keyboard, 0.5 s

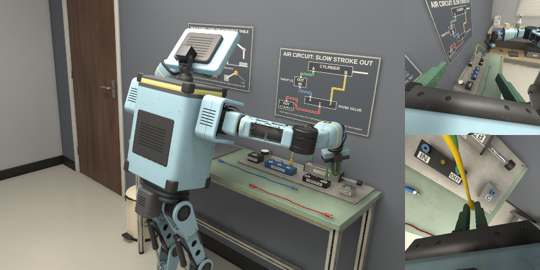R 623 689 1633, 20 97 16, 98 -20 3, 12. L 65 314 2086, 87 32 -38, -47 26 -85, 110. Base. Camera 812, 1 31 95, 100 -2 0

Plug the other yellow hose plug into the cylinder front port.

R> d57 r5 w113 i27 q4 j5 x12
